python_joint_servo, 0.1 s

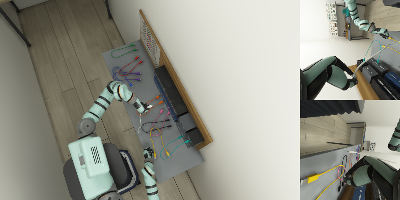R joints 39 48 -52 132 55 -58 -22, 390 -29 949, 69 18 -71, -26 97 0, 0, tips 13 32 105, 14 47 106, 5 36 63. L joints 76 53 -4 116 127 -120 6, 441 163 1319, 71 -1 -71, 0 100 -1, 2, tips 13 -28 104, 13 -47 105, 5 -38 53. Torso joints 281. Base. Camera 255 -216 2576, 16 31 -94, 91 -41 2
right.servo_j([0.688, 0.831, -0.908, 2.308, 0.957, -1.015, -0.376])
right.gripper.move(0.000)
right.move_thumb(0.013, 0.032, 0.105)
right.move_index(0.014, 0.047, 0.106)
right.move_middle(0.005, 0.036, 0.063)
left.servo_j([1.322, 0.925, -0.069, 2.021, 2.213, -2.089, 0.099])
left.gripper.move(0.002)
left.move_thumb(0.013, -0.028, 0.104)
left.move_index(0.013, -0.047, 0.105)
left.move_middle(0.005, -0.038, 0.053)
torso.move(0.281)
base.move(0.000, 0.000, 0.000)

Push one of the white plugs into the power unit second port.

right.move_index(0.014, 0.046, 0.106)
right.move_middle(0.005, 0.037, 0.063)
left.servo_j([1.312, 0.926, -0.058, 2.005, 2.215, -2.092, 0.075])
left.gripper.move(0.000)
left.move_thumb(0.014, -0.039, 0.101)
left.move_index(0.015, -0.035, 0.100)
left.move_middle(0.005, -0.037, 0.053)
